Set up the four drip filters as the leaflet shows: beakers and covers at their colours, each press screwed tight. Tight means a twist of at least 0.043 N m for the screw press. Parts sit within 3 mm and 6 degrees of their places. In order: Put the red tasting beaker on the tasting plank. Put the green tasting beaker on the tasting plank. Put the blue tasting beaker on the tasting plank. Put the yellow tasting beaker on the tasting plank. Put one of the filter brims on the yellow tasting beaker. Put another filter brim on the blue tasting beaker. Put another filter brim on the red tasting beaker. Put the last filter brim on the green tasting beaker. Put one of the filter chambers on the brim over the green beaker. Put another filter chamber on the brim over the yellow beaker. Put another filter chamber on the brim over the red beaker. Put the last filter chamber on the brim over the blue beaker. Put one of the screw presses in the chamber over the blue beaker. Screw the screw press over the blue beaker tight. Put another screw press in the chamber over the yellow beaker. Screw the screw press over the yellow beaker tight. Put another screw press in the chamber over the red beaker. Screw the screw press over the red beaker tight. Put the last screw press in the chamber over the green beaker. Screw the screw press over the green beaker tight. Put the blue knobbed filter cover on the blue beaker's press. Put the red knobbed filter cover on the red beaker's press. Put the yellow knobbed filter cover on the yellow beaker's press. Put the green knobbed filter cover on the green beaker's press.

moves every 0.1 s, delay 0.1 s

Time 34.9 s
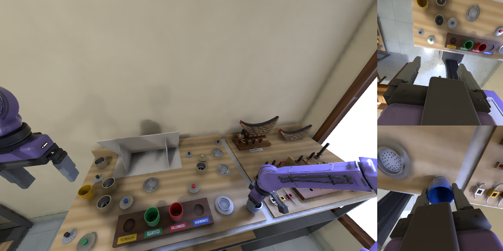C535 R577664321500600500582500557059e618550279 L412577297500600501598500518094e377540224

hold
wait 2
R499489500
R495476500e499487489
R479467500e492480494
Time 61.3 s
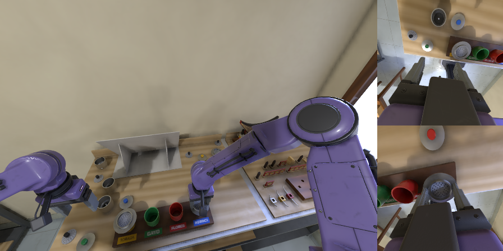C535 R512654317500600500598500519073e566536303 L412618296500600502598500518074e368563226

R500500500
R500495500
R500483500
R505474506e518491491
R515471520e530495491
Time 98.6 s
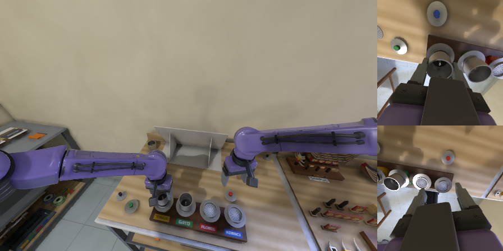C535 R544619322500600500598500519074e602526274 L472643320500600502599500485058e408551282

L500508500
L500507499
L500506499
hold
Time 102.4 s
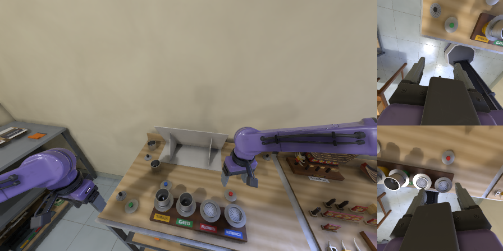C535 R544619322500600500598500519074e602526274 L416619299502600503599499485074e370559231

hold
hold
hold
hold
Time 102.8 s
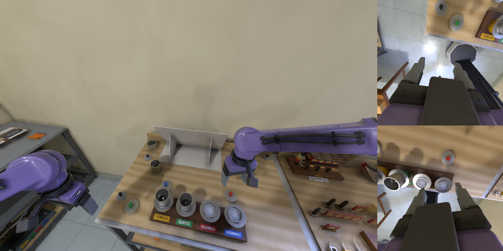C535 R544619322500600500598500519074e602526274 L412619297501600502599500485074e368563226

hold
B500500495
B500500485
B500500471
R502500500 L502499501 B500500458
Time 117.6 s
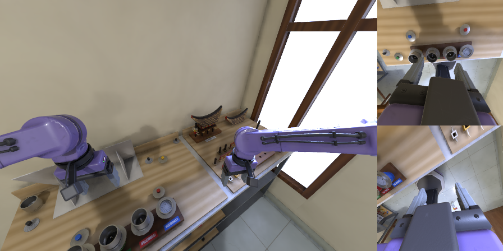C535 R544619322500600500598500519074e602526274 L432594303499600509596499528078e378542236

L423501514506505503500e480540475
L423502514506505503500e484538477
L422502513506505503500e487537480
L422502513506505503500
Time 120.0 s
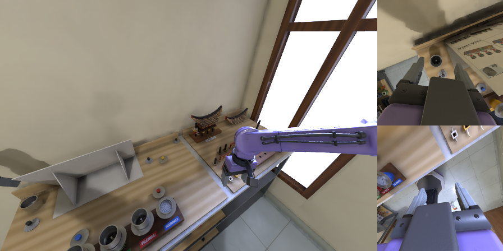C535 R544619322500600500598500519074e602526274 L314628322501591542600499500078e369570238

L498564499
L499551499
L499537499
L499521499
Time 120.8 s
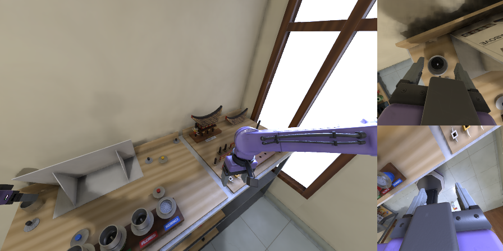C535 R544619322500600500598500519074e602526274 L313654322500590543600500500078e370579244

L500502500
L498512499
L497522498501501500500
L497530498
L498531498
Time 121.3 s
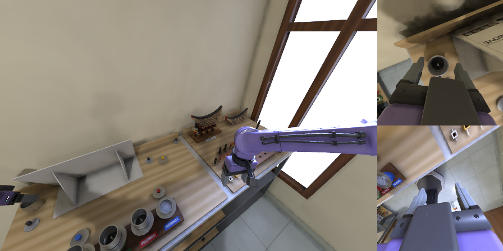C535 R544619322500600500598500519074e601526274 L313657322500590543600500500078e371581246

L499524499
L500514499500499500468
L500506500
L500502500500498500500
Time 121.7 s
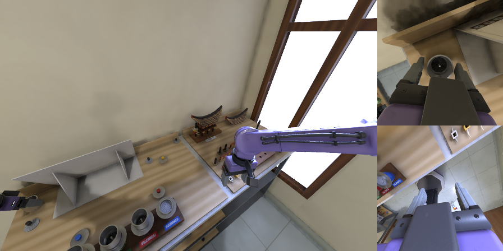C535 R544619322500600500598500519074e602526274 L313666321500590544600500500078e372586249

hold
hold
hold
hold
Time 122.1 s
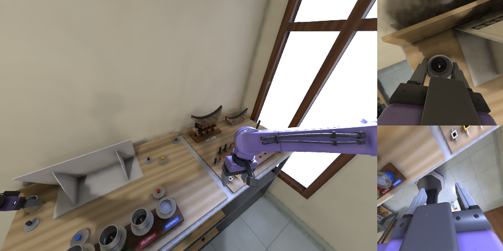C535 R544619322500600500598500519074e601526274 L313666321500590544600500501058e372586249

hold
L500486500
L500470500
L500448500500501500500
L501434500e492470475
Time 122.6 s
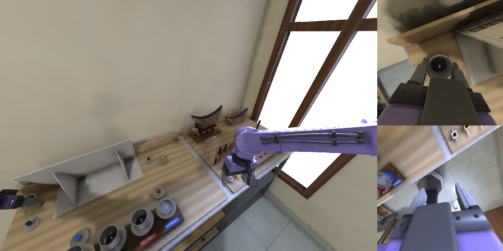C535 R544619322500600500598500519074e602526273 L313661321499590544600500501058e372584247

L503426499
L504425499500501500500
L506426499500502500500
L508427499
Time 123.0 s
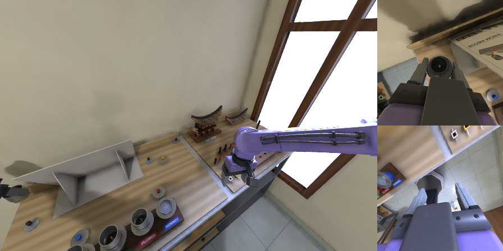C535 R544619322500600500598500519074e601526274 L313639321500590544600500500058e369574239

L511426498
L513425498
L515426498500502500500
L518428499
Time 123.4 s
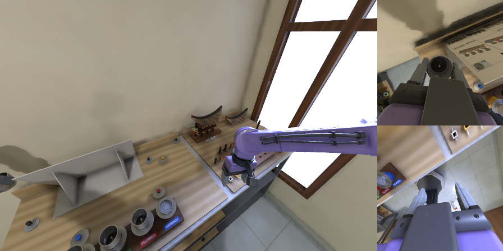C535 R544619322500600500598500519074e602526274 L316615321500590544600500499058e368568234

L526431499e501486492
L535437499499502499500e502490488
L549453498
L561470497499502500500
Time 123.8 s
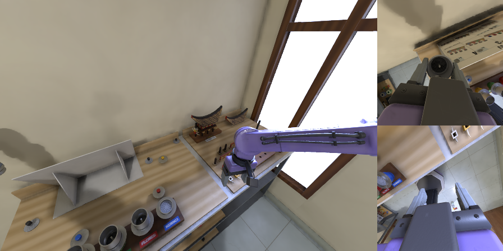C535 R544619322500600500598500519074e602526274 L325594321501590544600500497058e369563230

L570485496
L574494495500502500500
L576498495500502499500
L576499495
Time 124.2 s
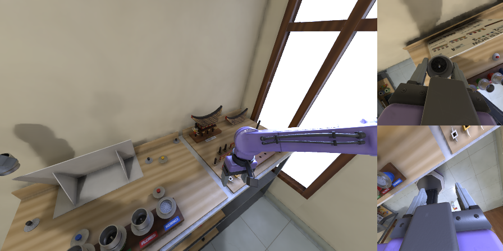C535 R544619322500600500598500519074e602526274 L346589320501590544600501496058e368566222

L577499495499502499500
L577499495499502499500
L577500495
L576500494500502499500
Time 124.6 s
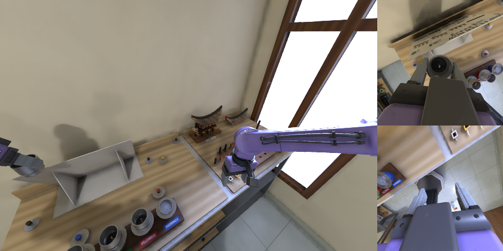C535 R544619322500600500598500519074e602526274 L370588318502590544600501494058e367570219

L576501494500502499500
L576501494500503499500
L576500494
L575500494
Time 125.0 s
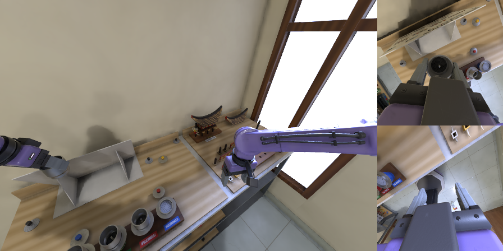C535 R544619322500600500598500519074e602526274 L394589317503590544600501492058e368568219

L575500494500502499500e506473518
L574500495
L575501495499502499500
L576501496499502499500
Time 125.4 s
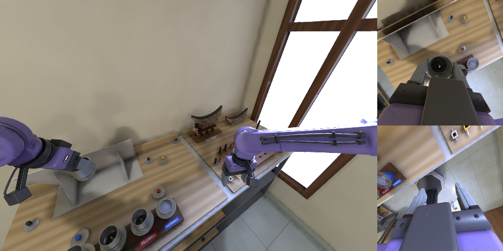C535 R544619322500600500598500519074e601526274 L417588315503590544600501491058e369559224

L577502496
L576501497500502500500e528456535
L576502497e533457537
L574504497500502499500e537461538
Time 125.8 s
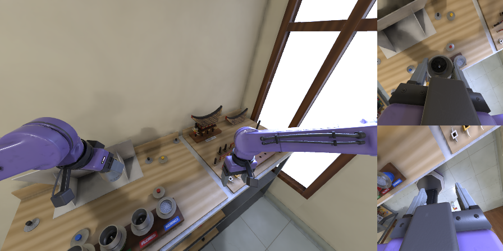C535 R544619322500600500598500519074e601526274 L440589314504590543599501490058e376545234

L572513497500502499500e540464539
L568524498500503499500e541471540
L558540498e539482541
L548554498e535492541
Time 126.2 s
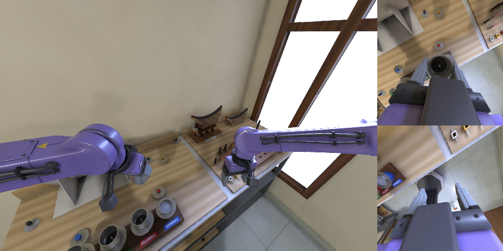C535 R544619322500600500598500519074e601526274 L462593314504590543599501488058e388533246

L535564498500502499500e529501540
L526569498e526508540
L517573498500502499500e522514540
L511575498500502499500e520520540
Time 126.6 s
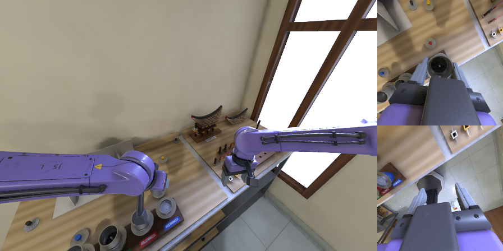C535 R544619322500600500598500519074e601526274 L473612314505590544599501487058e399531259

L507572497499502499500e517524537
L504564497499502499500e514526533
L503550497
L502536497
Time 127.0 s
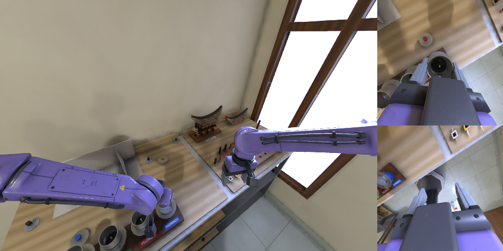C535 R544619322500600500598500519074e601526273 L475634313506590543599501485058e405537271

L501522498
hold
hold
hold
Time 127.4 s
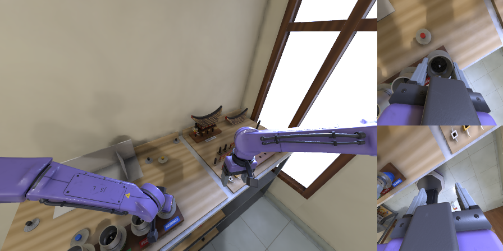C535 R544619322500600500598500519074e601526274 L476642313507590543599500484058e407542276

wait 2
L501501500
L501502501
L501504501
L500506501
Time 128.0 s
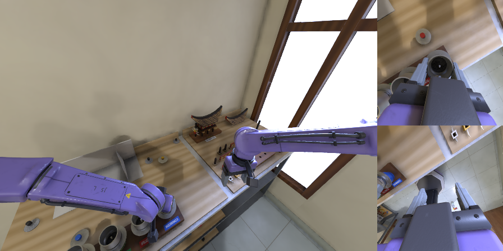C535 R544619322500600500598500519074e602526274 L476642313507590543599500484058e407542276

L500507500
L500508499
L500508499
L500508499
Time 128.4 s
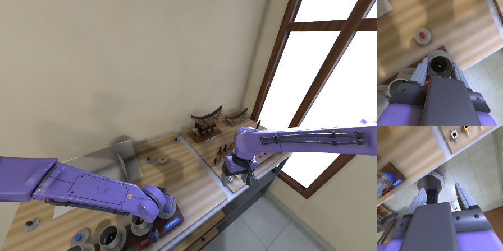C535 R544619322500600500598500519074e602526274 L476644313507590543599500484058e408543277

L500506500
hold
hold
L500500500
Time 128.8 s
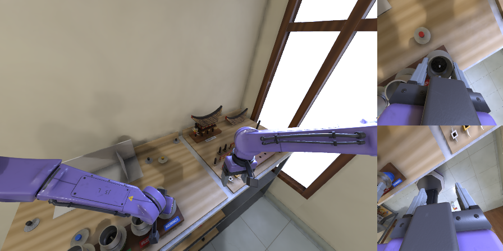C535 R544619322500600500598500519074e601526274 L476646313507590543599500484058e409544279

hold
hold
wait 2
L500500500500500500516
hold
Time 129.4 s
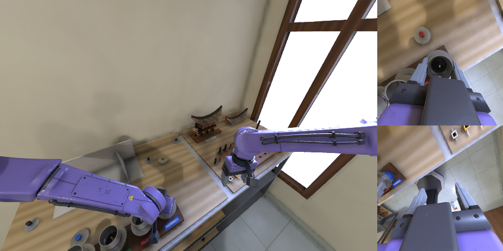C535 R544619322500600500598500519074e601526274 L476646313507590543599500484058e409544278

hold
hold
L500493499
L500480498
L498463498500501500500
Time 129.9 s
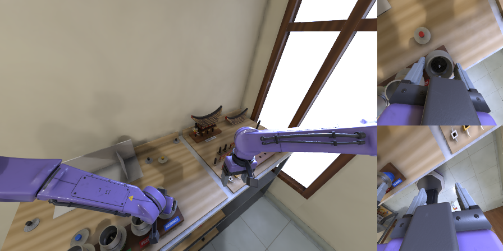C535 R544619322500600500598500519074e601526274 L476646313507590543599500484074e409544278

L494447498499502500500e481474468
L483441497498503501500e469477459
L467444496496503501500e456488452
L452456496495503501500e447501448
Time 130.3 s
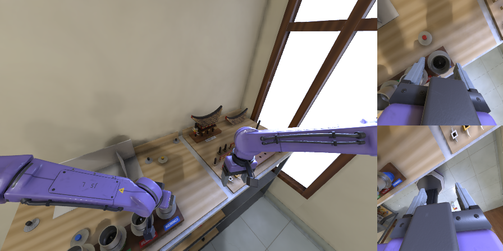C535 R544619322500600500598500519074e601526274 L474632312507590542598500483074e403537270

L440470495494504501500e443515446
L433483496494504501464e444526446
L428492496495504501500e449535446
L427497495495504502500e454540446
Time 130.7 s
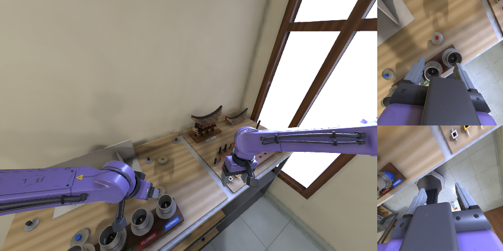C535 R544619322500600500598500519074e602526274 L458620311508592537598500479073e386539253

L426500494495504502500e460545445
L425501493494504502500e468548448
L423502494494503502500
L423502494494503502500
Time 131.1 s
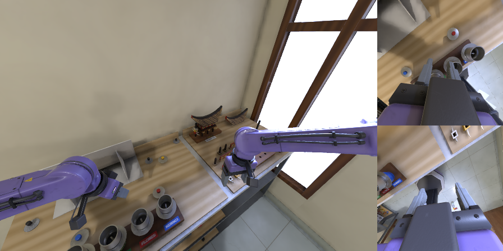C535 R544619322500600500598500519074e602526274 L434619310509594532597500474038e372553235

L423503494495504502500
L424503493495504502500
L423503494495504503500
L423503495494503503500
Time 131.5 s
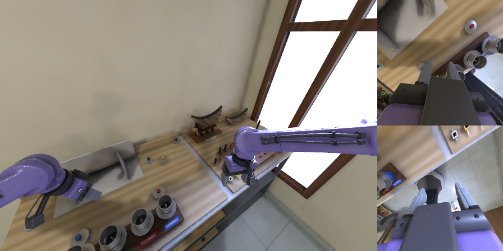C535 R544619322500600500598500519074e602526274 L410619308509596527595499470038e367569221

L423503495494504503500
L423502495494504503500
L423501494495504503500
L424500494495503503500
